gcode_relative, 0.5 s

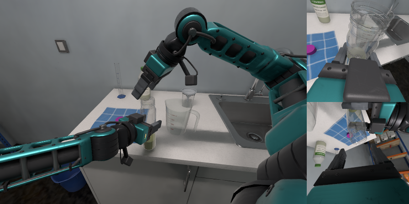R 416 -258 275, 52 24 -82, -39 92 3, 76. L 403 -271 142, 32 -88 -34, -94 -34 0, 58. Camera 111 -56 440, 68 -53 -51, -62 -79 0

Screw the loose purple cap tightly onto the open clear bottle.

T1 G91 G1 X61.9 Y6.9 Z-9.0 A-2.3 B9.3 C-17.3 S76.1
T2 G91 G1 X-10.0 Y60.2 Z-0.2 A0.0 B0.0 C0.0 S48.6
